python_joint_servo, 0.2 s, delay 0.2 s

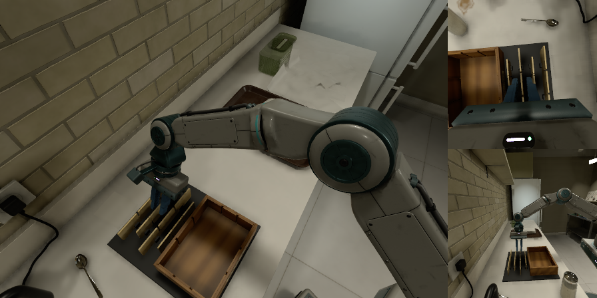R joints 6 53 27 72 4 60 -97, 663 184 126, -11 40 -91, 96 28 1, 18. Torso joints 580. Camera 340 254 734, 46 -41 -78, -65 -76 1
arm.servo_j([0.108, 0.931, 0.471, 1.249, 0.061, 1.051, -1.699])
arm.gripper.move(0.018)
torso.move(0.580)

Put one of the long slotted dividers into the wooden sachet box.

arm.servo_j([0.108, 0.946, 0.469, 1.256, 0.057, 1.029, -1.704])
